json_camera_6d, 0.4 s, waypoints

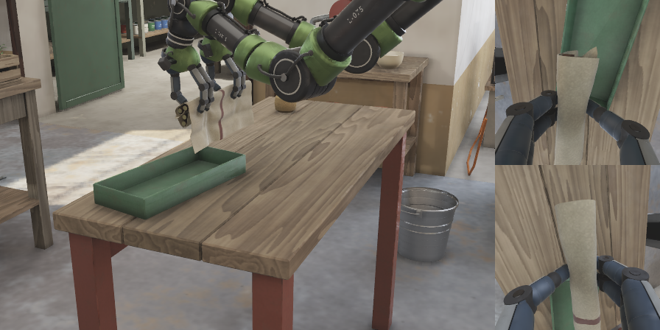R -44 -179 1591, 30 94 14, 81 -18 -56, 13, tips 0 -15 144, 12 16 146, -12 16 145. L -118 -135 1467, 30 94 15, -82 17 55, 15, tips 0 15 145, 12 -17 146, -12 -17 146. Base. Camera 511, -1 -94 -33
{"right": {"position": [-0.044, -0.179, 1.591], "rotation": [0.498, -0.285, 0.819, 0.813, -0.176, -0.555], "gripper": 0.013, "thumb": [0.000, -0.015, 0.144], "index": [0.012, 0.016, 0.146], "middle": [-0.012, 0.016, 0.145]}, "left": {"position": [-0.118, -0.135, 1.467], "rotation": [-0.494, 0.286, -0.821, -0.816, 0.173, 0.551], "gripper": 0.015, "thumb": [0.000, 0.015, 0.145], "index": [0.012, -0.017, 0.146], "middle": [-0.012, -0.017, 0.146]}, "base": [0.000, 0.000, 0.000]}

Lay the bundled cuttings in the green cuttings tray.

{"right": {"position": [-0.044, -0.179, 1.591], "rotation": [0.498, -0.286, 0.819, 0.812, -0.177, -0.556], "gripper": 0.000, "thumb": [0.000, -0.009, 0.141], "index": [0.012, 0.010, 0.144], "middle": [-0.012, 0.011, 0.145]}, "left": {"position": [-0.119, -0.134, 1.466], "rotation": [-0.494, 0.286, -0.821, -0.816, 0.173, 0.552], "gripper": 0.000, "thumb": [0.000, 0.007, 0.142], "index": [0.012, -0.010, 0.144], "middle": [-0.012, -0.011, 0.144]}, "base": [-0.002, 0.017, -0.006]}
